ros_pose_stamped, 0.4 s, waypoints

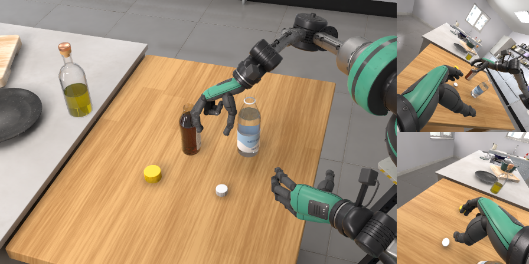R 457 -333 195, 31 31 -90, 77 -63 5, 51, tips 15 13 124, 24 80 125, 7 80 125, -10 40 66, -21 39 59. L 383 -62 242, -47 -82 -32, -87 49 1, 92, tips 15 7 124, 21 -101 125, 4 -100 125, -12 -101 122, -28 -101 104. Camera 879 514 1028, -31 -68 -66, -89 45 -5
right_pose: {position: {x: 0.4575, y: -0.3334, z: 0.1950}, orientation: {x: -0.879, y: -0.421, z: -0.210, w: 0.074}}
right_gripper: {position: 0.0515}
right_thumb: {thumb_x: 0.0150, thumb_y: 0.0135, thumb_z: 0.1239}
right_index: {index_x: 0.0238, index_y: 0.0798, index_z: 0.1251}
right_middle: {middle_x: 0.0065, middle_y: 0.0802, middle_z: 0.1248}
right_ring: {ring_x: -0.0097, ring_y: 0.0402, ring_z: 0.0665}
right_little: {little_x: -0.0209, little_y: 0.0393, little_z: 0.0593}
left_pose: {position: {x: 0.3827, y: -0.0620, z: 0.2418}, orientation: {x: 0.410, y: -0.701, z: 0.291, w: 0.506}}
left_gripper: {position: 0.0923}
left_thumb: {thumb_x: 0.0153, thumb_y: 0.0068, thumb_z: 0.1242}
left_index: {index_x: 0.0211, index_y: -0.1008, index_z: 0.1253}
left_middle: {middle_x: 0.0040, middle_y: -0.1002, middle_z: 0.1253}
left_ring: {ring_x: -0.0125, ring_y: -0.1011, ring_z: 0.1216}
left_little: {little_x: -0.0282, little_y: -0.1008, little_z: 0.1043}

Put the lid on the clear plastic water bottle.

right_pose: {position: {x: 0.4675, y: -0.3049, z: 0.1477}, orientation: {x: -0.863, y: -0.497, z: -0.090, w: 0.028}}
right_gripper: {position: 0.0519}
right_thumb: {thumb_x: 0.0151, thumb_y: 0.0132, thumb_z: 0.1239}
right_index: {index_x: 0.0237, index_y: 0.0800, index_z: 0.1251}
right_middle: {middle_x: 0.0065, middle_y: 0.0803, middle_z: 0.1248}
right_ring: {ring_x: -0.0098, ring_y: 0.0403, ring_z: 0.0662}
right_little: {little_x: -0.0215, little_y: 0.0396, little_z: 0.0594}
left_pose: {position: {x: 0.3842, y: -0.0634, z: 0.2271}, orientation: {x: 0.394, y: -0.717, z: 0.276, w: 0.505}}
left_gripper: {position: 0.0924}
left_thumb: {thumb_x: 0.0153, thumb_y: 0.0070, thumb_z: 0.1241}
left_ring: {ring_x: -0.0125, ring_y: -0.1009, ring_z: 0.1216}
left_little: {little_x: -0.0282, little_y: -0.1014, little_z: 0.1042}
